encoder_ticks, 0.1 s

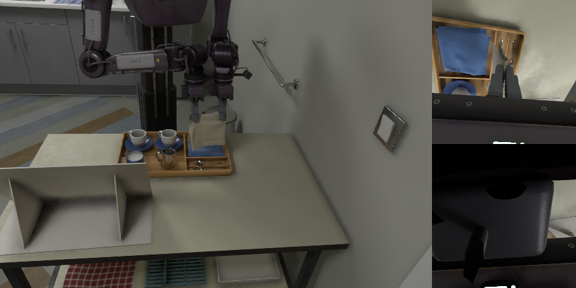R joints 8 15 -53 112 26 -102 -45, 381 -33 201, 18 -5 -98, 94 -29 19, 3. L joints -6 2 -23 113 -17 -97 -68, 410 59 202, 18 -6 -98, 94 -29 19, 3. Torso joints 941. Base. Camera 1216 -442 758, -70 42 -58, 47 88 7
2135,2224,1447,3324,2345,890,1537,3,1984,2065,1787,3334,1856,948,1279,3,941,0,0,2048

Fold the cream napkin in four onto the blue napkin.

2142,2241,1419,3319,2350,913,1570,3,1974,2078,1787,3331,1850,983,1276,4,941,0,0,2048
